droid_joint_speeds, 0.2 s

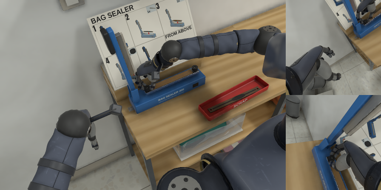R joints 86 12 -87 85 64 -61 37, 578 95 89, 0 0 -100, 76 65 0, 17, tips 12 32 123, 24 65 125, 6 65 125, -10 41 57, -22 41 52. L joints 91 96 -72 136 79 -75 42, 398 357 184, 0 0 -100, -100 0 0, 70, tips 15 -5 124, 24 -89 125, 7 -89 125, -10 -40 66, -21 -39 60. Torso joints 579. Base. Camera -74 310 810, 64 -19 -74, -41 -90 -12

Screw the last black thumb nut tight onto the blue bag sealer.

[0.12, -0.10, -0.16, 0.08, -0.32, -0.26, 0.96, 0.97, 0.000, -0.011, 0.010, 0.000, 0.012, 0.005, 0.000, 0.005, 0.005, 0.000, 0.004, -0.009, -0.002, 0.005, -0.004, 0.00, 0.00, 0.00, 0.00, 0.00, 0.00, 0.00, 0.27, 0.000, 0.000, 0.000, 0.000, 0.000, 0.000, 0.000, 0.000, 0.000, 0.000, 0.000, 0.000, 0.000, 0.000, 0.000, 0.000, 0.000, 0.000, 0.00]
